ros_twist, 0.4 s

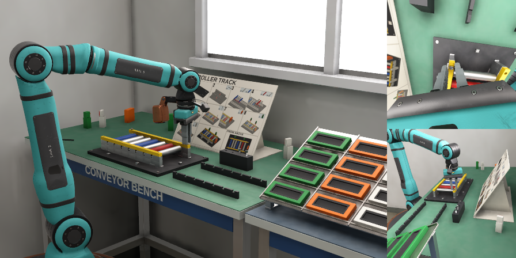R 514 -24 901, 0 0 -100, -79 -61 -1, 18. Base. Camera -496 -1936 1508, 46 85 -25, 88 -48 -1

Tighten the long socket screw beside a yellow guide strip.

twist: {linear: {x: 0.002, y: 0.000, z: 0.000}, angular: {x: -0.01, y: 0.01, z: 1.08}}
gripper: {position: 0.000}
cmd_vel: {linear: {x: 0.000, y: 0.000}, angular: {z: 0.000}}
